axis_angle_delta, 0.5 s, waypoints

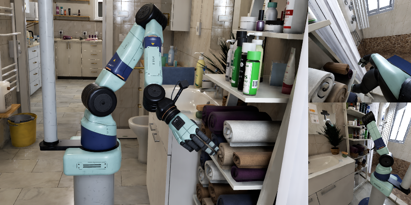R 379 -327 108, 77 0 -64, -1 -100 -1, 66, tips 15 6 124, 24 87 125, 6 87 126, -10 40 66, -22 39 59. Camera 84 -1227 472, 12 96 -25, 99 -12 4

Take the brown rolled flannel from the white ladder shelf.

position: 1.6 -3.1 -1.3; rotation: -0.15 -0.75 0.64 3.1; gripper: 6.6; thumb: 0.0 0.0 0.0; index: 0.0 0.0 0.0; middle: 0.0 0.0 0.0; ring: 0.0 0.0 0.0; little: 0.0 0.0 0.0
